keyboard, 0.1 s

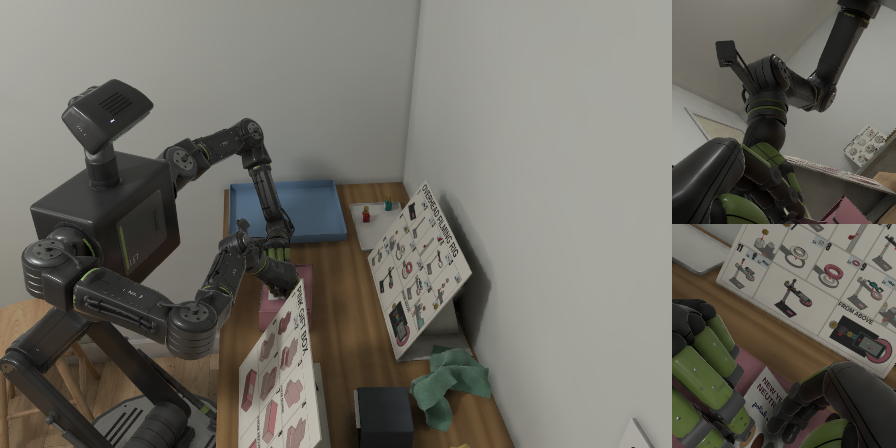R -112 1055 1255, -4 98 20, 99 1 16, 11, tips 15 34 124, 24 60 125, 6 60 125, -10 40 66, -22 39 59. L -137 1049 1296, 15 47 -87, 13 87 48, 0, tips 16 -39 124, 24 -51 125, 6 -49 126, -10 -43 56, -22 -42 50. Base. Camera 1142, 1 56 83, 100 -3 0

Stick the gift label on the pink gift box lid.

R> f1 L> a1 r1 thumb -1 5 2 index 1 -3 1 middle 0 -2 1
